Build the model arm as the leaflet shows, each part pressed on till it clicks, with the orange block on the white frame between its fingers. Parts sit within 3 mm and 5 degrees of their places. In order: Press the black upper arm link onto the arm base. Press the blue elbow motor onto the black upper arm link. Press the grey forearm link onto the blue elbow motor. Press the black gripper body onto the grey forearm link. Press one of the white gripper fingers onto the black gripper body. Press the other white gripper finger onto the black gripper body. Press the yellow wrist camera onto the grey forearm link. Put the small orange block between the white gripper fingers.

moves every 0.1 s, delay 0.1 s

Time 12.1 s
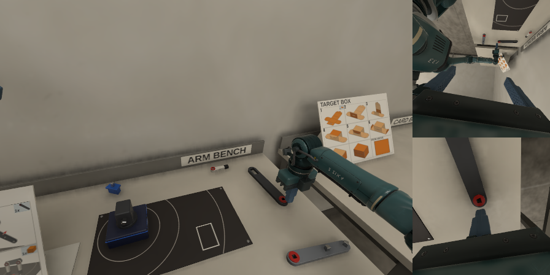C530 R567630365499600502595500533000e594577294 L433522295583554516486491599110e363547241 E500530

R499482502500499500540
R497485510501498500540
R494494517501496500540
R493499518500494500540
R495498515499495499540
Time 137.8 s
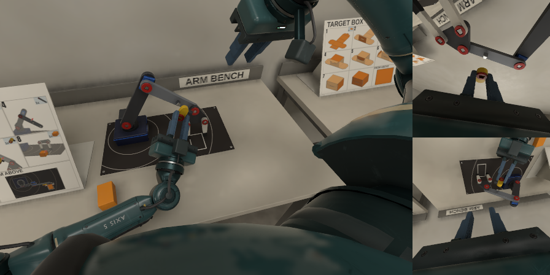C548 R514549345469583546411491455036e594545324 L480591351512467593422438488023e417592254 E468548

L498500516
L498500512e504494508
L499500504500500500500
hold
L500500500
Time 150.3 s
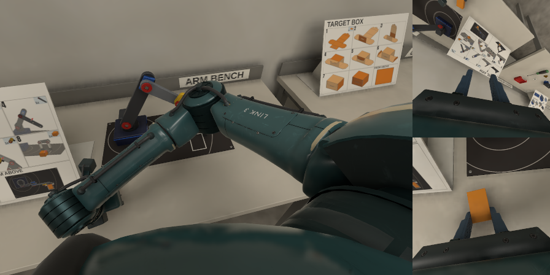C548 R430628305479586547592500540039e499563324 L384518274474582550420511441040e371525200 E468548

R500481500
R500477501
R500485500
hold
hold
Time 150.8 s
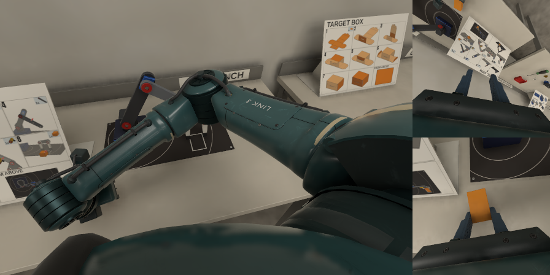C548 R430620305479586547592500540039e499558326 L384518274474582550420511441040e371525200 E468548

hold
hold
R504491502
R511482506
R523486513500502500500
R535495519499503500500
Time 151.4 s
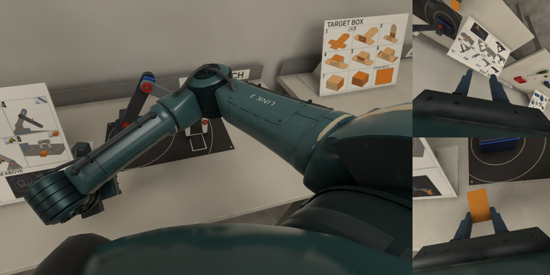C548 R434616307479586547592500540039e501556328 L384518274474582550420511441040e371525200 E468548

R542502523499503500500
R545504524500504499500
R545505524500504499500
R545506524500504500500
R545506524500503500500
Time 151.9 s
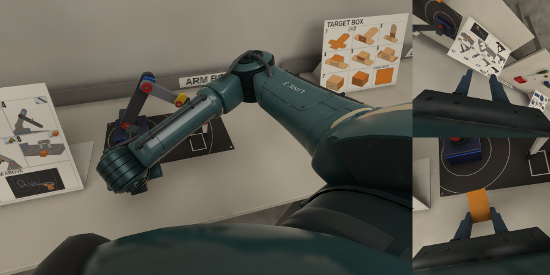C548 R457617319483586547594501534039e522554338 L384518274474582550420511441040e371525200 E468548

R545505524500503499500
R545505524500504499500e550493505
R545505524500504500500e551491501
R543505524500503500500
R540506523500503500500 L500500500
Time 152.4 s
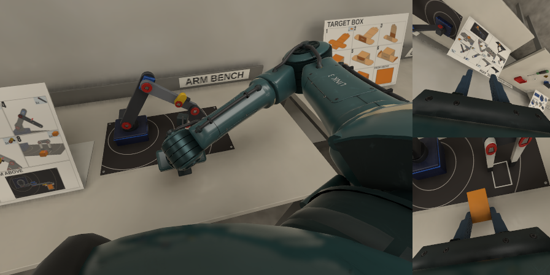C548 R481620332485587548596501527039e549551341 L384518274474582550420511441040e371525200 E468548

R533509522500503500500
R524511521
R512513519500502499500
R502513515
R499508508
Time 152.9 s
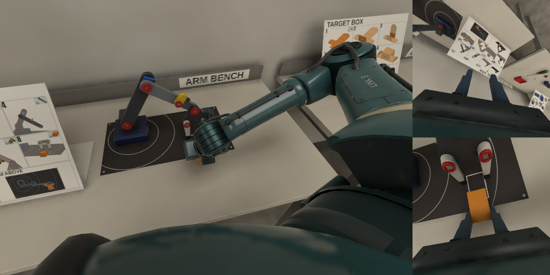C548 R494626343488587548597501523039e567550338 L384518274474582550420511441040e370525200 E468548

R499503503
hold
hold
hold
R498499505501499501500
R497499510
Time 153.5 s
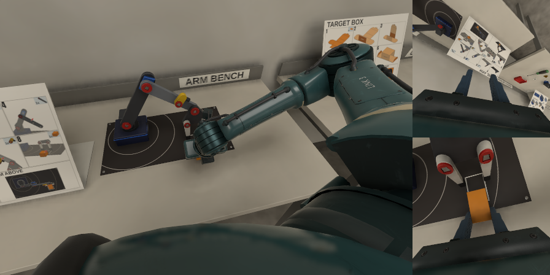C548 R493627345488587548597501523039e567551338 L384519274474582550420511441040e371525200 E468548

R498500511
R498500509501500500500
R498500508
R498499507
R498499506
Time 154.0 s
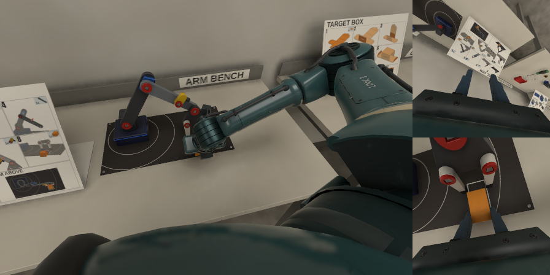C548 R492627349487586549597501524039e567551338 L384518274474582550420511441040e371525200 E468548

R499500505
R499500503
hold
R500500500
hold
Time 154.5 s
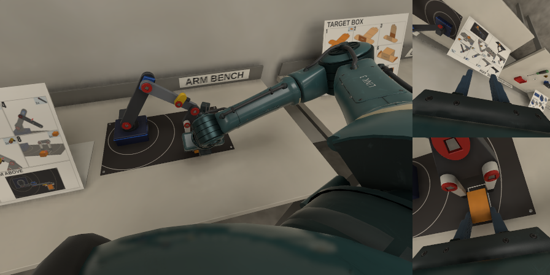C548 R491627352487586549597501524039e566550338 L384518274474582550420511441040e371525200 E468548

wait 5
R500500504
R499501508
R498501510
R497501509
R498502507
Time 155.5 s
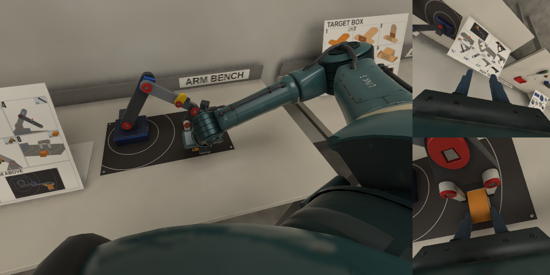C548 R491628355487586549597501524039e566550338 L384518274474582550420511441040e371525200 E468548

R499504505499500500500
hold
hold
hold
R500500500500500500500
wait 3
R500500500500500500512
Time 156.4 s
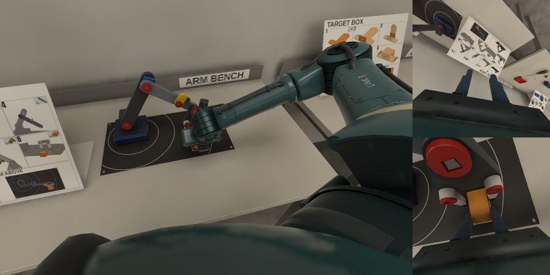C548 R490628357487586549597501524039e566550339 L384519274474582550420511441040e371525200 E468548

hold
hold
hold
R501499496
R503495487
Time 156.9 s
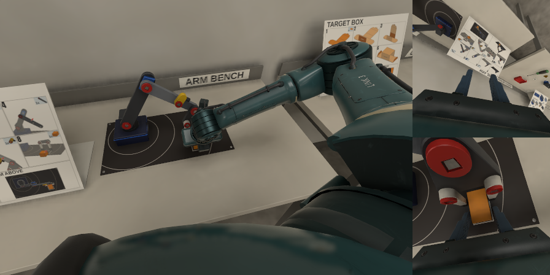C548 R490628357487586549597501524051e566550339 L384518274474582550420511441040e371525200 E468548

R504489478500500499540
R501482473501501499540
R494479470502503499540
R485477468503503498540
R480477468502503498539
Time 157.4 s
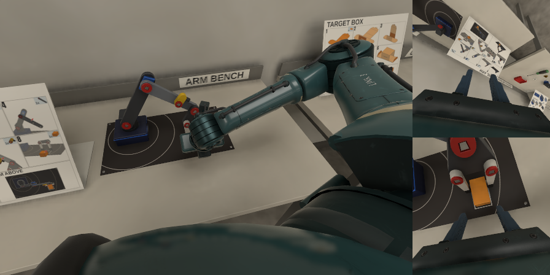C548 R491621345489585551597500522071e564550339 L384518274474582550420511441040e370525200 E468548

R479479470
R480481472499499500500
R481484476498498501500
R483486481498498501500
R486489485498497501500
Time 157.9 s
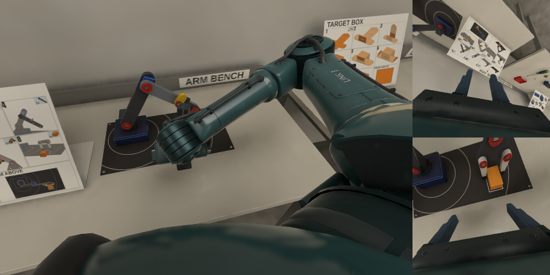C548 R480610330490585552598499521110e547549342 L384518274474582550420511441040e371525200 E468548

R489492489498498501500e489495501
R494496495e494495501
hold
R500500500
hold
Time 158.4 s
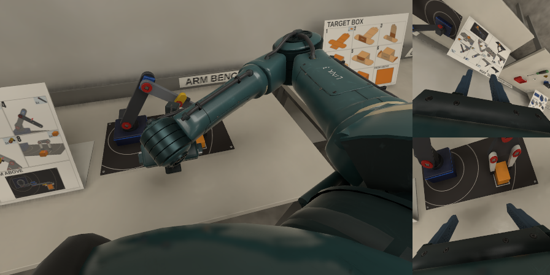C548 R476606325488586549597500524110e542547342 L384518274474582550420511441040e371525200 E468548

hold
hold
hold
hold
hold
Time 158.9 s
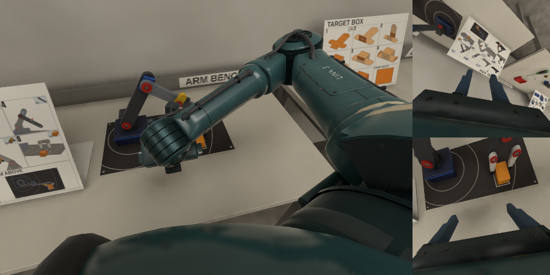C548 R476606325488586549597500524110e542547342 L384518274474582550420511441040e371525200 E468548

hold
